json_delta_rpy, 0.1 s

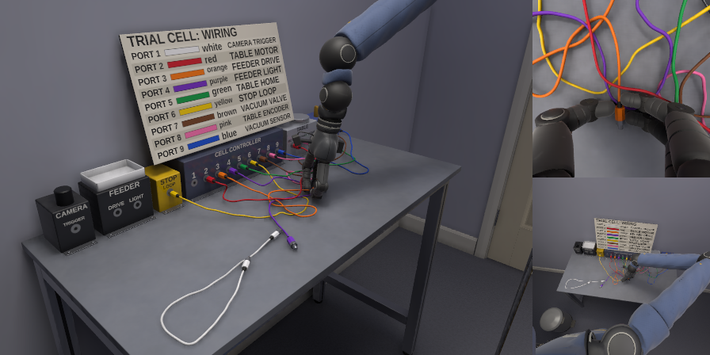R 576 -433 6, 16 6 -99, 43 -90 1, 10, tips 0 -20 159, 15 8 161, -15 17 160. Camera 329 552 505, 33 -85 -41, -93 -36 0

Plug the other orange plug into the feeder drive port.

{"arm": {"position": {"x": 0.3, "y": -0.1, "z": 1.4}, "grip": 0.00, "thumb": {"thumb_x": 0.0, "thumb_y": 6.0, "thumb_z": -4.1}, "index": {"index_x": 0.0, "index_y": -5.5, "index_z": -2.7}, "middle": {"middle_x": 0.0, "middle_y": -5.8, "middle_z": -2.4}}}
